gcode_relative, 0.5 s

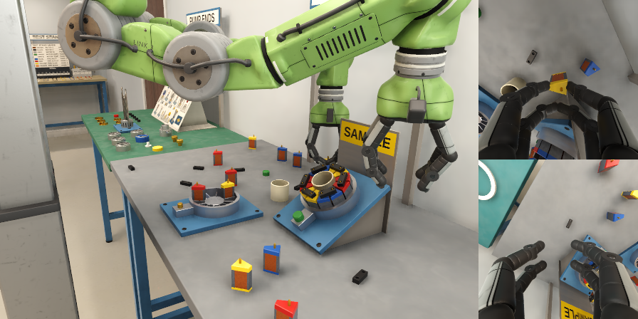R 391 -462 1077, 11 9 -99, -65 76 0, 40, tips 18 -28 147, 18 28 147, -18 28 147, -18 -28 147. L 545 -137 981, -4 -6 -100, 75 -66 0, 21, tips 18 18 146, 18 -19 146, -18 -6 142, -18 5 142. Base. Camera -62 -785 1263, 46 83 -31, 88 -48 -1

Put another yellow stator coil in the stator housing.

T1 G91 G1 X0.0 Y0.0 Z0.0 A0.0 B0.0 C0.0 S40.8
T2 G91 G1 X-18.8 Y7.2 Z111.3 A-0.2 B0.3 C0.0 S6.7
T2 M100 (thumb) 0.0 5.9 3.7
T2 M100 (index) 0.0 -8.5 6.2
T2 M100 (middle) 0.0 -7.7 5.4
T2 M100 (ring) 0.0 7.8 5.4
